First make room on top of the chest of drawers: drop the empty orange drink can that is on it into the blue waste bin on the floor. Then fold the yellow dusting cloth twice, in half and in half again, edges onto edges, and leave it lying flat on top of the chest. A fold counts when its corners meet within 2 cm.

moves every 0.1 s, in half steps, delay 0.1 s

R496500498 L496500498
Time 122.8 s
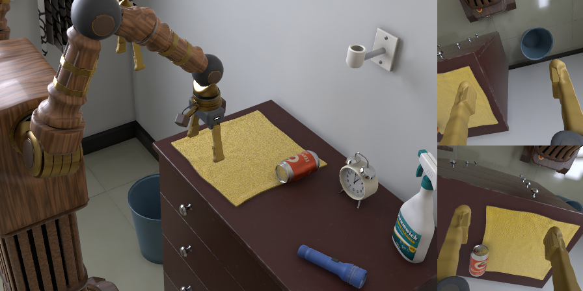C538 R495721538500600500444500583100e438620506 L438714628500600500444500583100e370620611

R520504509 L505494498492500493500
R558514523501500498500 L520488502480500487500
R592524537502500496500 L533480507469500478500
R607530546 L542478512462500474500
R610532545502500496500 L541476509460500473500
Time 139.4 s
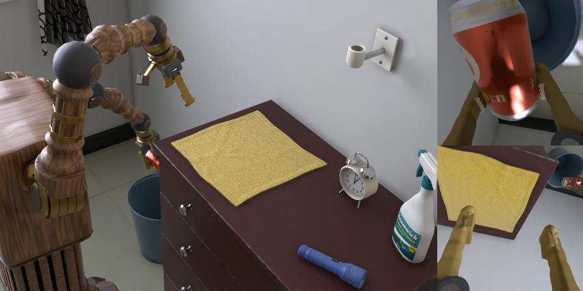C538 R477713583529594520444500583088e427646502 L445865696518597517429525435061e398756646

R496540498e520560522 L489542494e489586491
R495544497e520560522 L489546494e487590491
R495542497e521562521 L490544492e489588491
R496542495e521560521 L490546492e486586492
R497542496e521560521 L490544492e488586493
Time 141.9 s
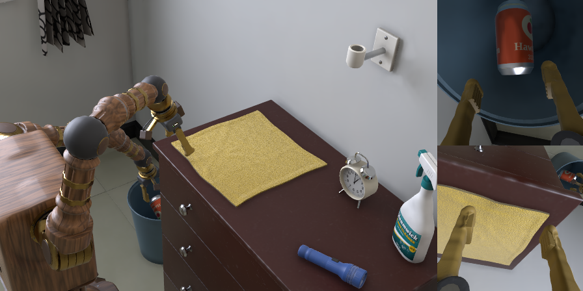C538 R477753583529594520444500583088e427689502 L444906696519597518429526435088e399796646

hold
hold
hold
hold
hold
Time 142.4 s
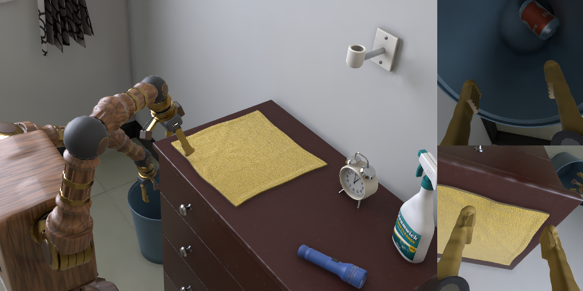C538 R477753583529594520444500583088e427689502 L444906696518597518429525435088e399796646

L494492494
hold
L495492497
hold
hold
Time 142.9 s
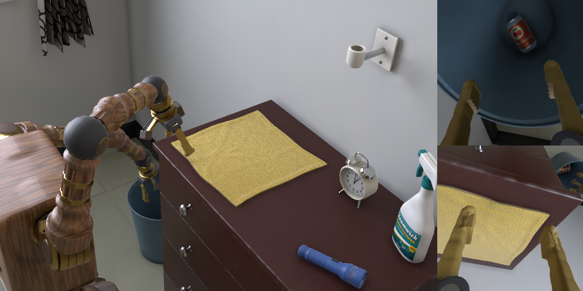C538 R477753583529594520444500583088e427689502 L444906696518597517429525435088e399796646

hold
hold
hold
hold
hold
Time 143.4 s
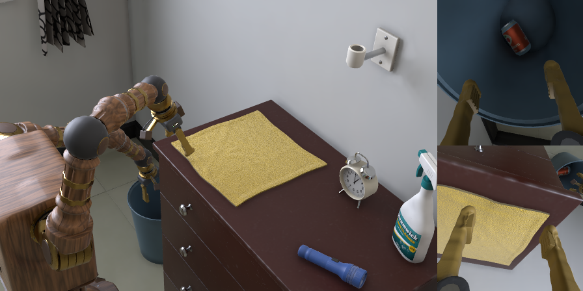C538 R477753583529594520444500583088e427689502 L444906696518597517429525435088e399796646

hold
hold
hold
hold
hold
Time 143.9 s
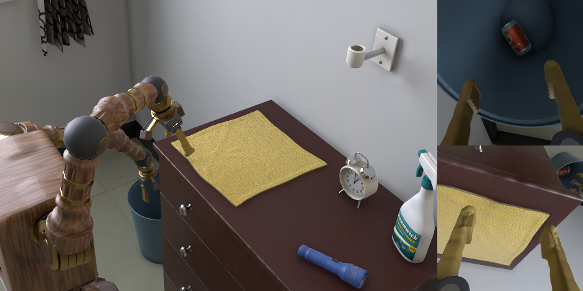C538 R477753583529594520444500583088e427689502 L444906696518597517429525435088e399796646

hold
hold
R496490498 L492490493
R496482498e519496520 L492484493e490522492
R496472498e519486520 L492474493e490512492
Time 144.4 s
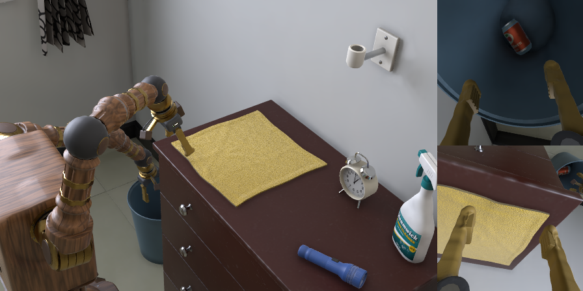C538 R477753583529594520444500583088e427689502 L444906696518597517429525435088e399796646

R495462497e519474520 L491462495e489504491
R496452495e519466520 L491452495e489492491
R497442496e519458520 L491442495e490480492
R497432496e519454520 L491434495e494468494
R496426498e516452520 L491428495e497460496
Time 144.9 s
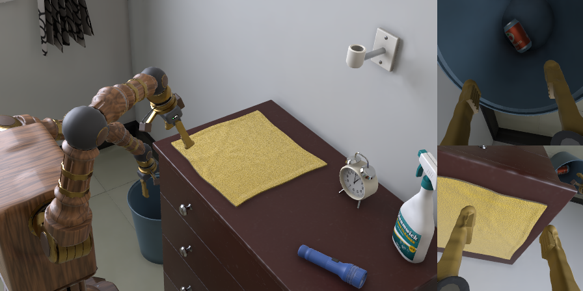C538 R477746583529594520444500583088e427683501 L444898696518597517429525435088e399789646

R495426497e516452520 L491430495e496462495
R496430498e516452520 L491434495e494472494
R496432498e519452520 L491440495e490480492
R496434498e519452520 L493440496e490480492
R495432497e517452519 L493438496e490480492
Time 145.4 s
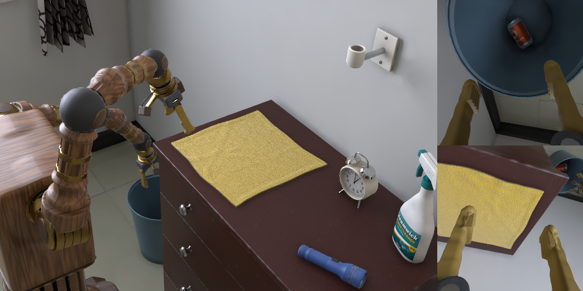C538 R477733583529594520444500583088e427671501 L444885696518597517429525435088e400775647

R496432495e516452520 L493436496e492476493
R496434495e516452520 L491438495e490480492
R496432495e516452520 L491440495e490480492
R495432497e516452520 L490442497e490484492
R495432497e518454521 L490442497e489484491
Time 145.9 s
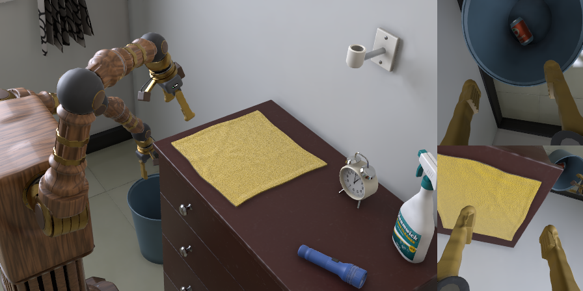C538 R477721583528594519444500583088e427657501 L444873696518597517429525435088e400761647

R495430497e516454520 L491440495e490482492
R495432497e518454521 L491440495e490482492
R495432497e518454521 L491442495e491484491
R495432497e516454520 L491440495e491484491
R496432495e518454521 L491442495e490486490
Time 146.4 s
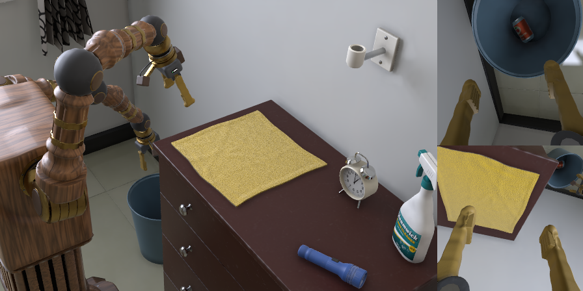C538 R477710583528594519444500583088e427646501 L444862696518597517429525435088e400750647

R496432495e518452521 L491440495e490484492
R496430495e518452521 L491440495e489486491
R495428497e518452521 L491438495e490482492
R495428497e518452521 L490438497e490484492
R495428497e518452521 L490438497e490484492
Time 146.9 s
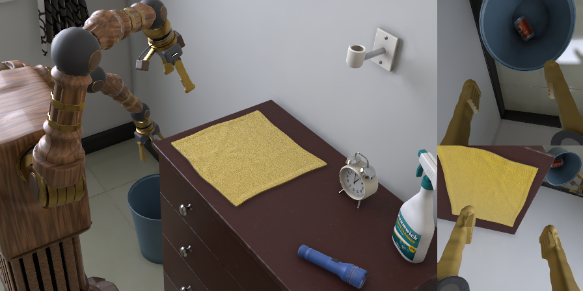C538 R477700583528594519444500583088e427637501 L444852696518597517429525435088e400741647

R496428495e518452521 L490438497e490482492
R496428495e517452523 L491438495e490482492
R496430495e517452523 L491440495e491484491
R495430497e517452523 L491442495e490488490
R495434497e517452523 L490446497e486496488
